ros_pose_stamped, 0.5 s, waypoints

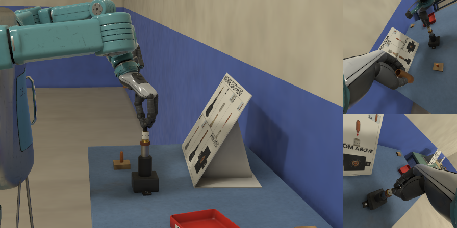R 450 -1 188, 0 0 -100, 57 -82 0, 1, tips 18 38 123, 24 56 126, 6 52 123. L 425 335 279, 1 0 -100, -79 61 0, 18, tips 15 -30 124, 24 -63 125, 6 -63 124. Base. Camera 303 -1497 545, 14 97 -22, 99 -14 2
right_pose: {position: {x: 0.4501, y: -0.0010, z: 0.1878}, orientation: {x: 0.955, y: 0.297, z: -0.002, w: 0.000}}
right_gripper: {position: 0.0012}
right_thumb: {thumb_x: 0.0183, thumb_y: 0.0376, thumb_z: 0.1234}
right_index: {index_x: 0.0239, index_y: 0.0558, index_z: 0.1259}
right_middle: {middle_x: 0.0058, middle_y: 0.0518, middle_z: 0.1233}
left_pose: {position: {x: 0.4249, y: 0.3352, z: 0.2790}, orientation: {x: -0.441, y: 0.898, z: 0.000, w: 0.003}}
left_gripper: {position: 0.0181}
left_thumb: {thumb_x: 0.0152, thumb_y: -0.0300, thumb_z: 0.1239}
left_index: {index_x: 0.0244, index_y: -0.0634, index_z: 0.1251}
left_middle: {middle_x: 0.0060, middle_y: -0.0629, middle_z: 0.1239}
base: {forward: 0.0000, left: 0.0000, turn_left: 0.000}

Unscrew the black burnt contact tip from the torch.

right_pose: {position: {x: 0.4507, y: -0.0008, z: 0.1873}, orientation: {x: 0.677, y: 0.736, z: -0.001, w: -0.001}}
right_gripper: {position: 0.0000}
right_thumb: {thumb_x: 0.0148, thumb_y: 0.0478, thumb_z: 0.1194}
right_index: {index_x: 0.0219, index_y: 0.0461, index_z: 0.1223}
right_middle: {middle_x: 0.0059, middle_y: 0.0505, middle_z: 0.1228}
left_pose: {position: {x: 0.4251, y: 0.3353, z: 0.2791}, orientation: {x: -0.441, y: 0.897, z: 0.001, w: 0.003}}
left_gripper: {position: 0.0031}
left_thumb: {thumb_x: 0.0181, thumb_y: -0.0549, thumb_z: 0.1149}
left_index: {index_x: 0.0218, index_y: -0.0505, index_z: 0.1207}
left_middle: {middle_x: 0.0059, middle_y: -0.0516, middle_z: 0.1191}
base: {forward: 0.0001, left: 0.0000, turn_left: 0.000}
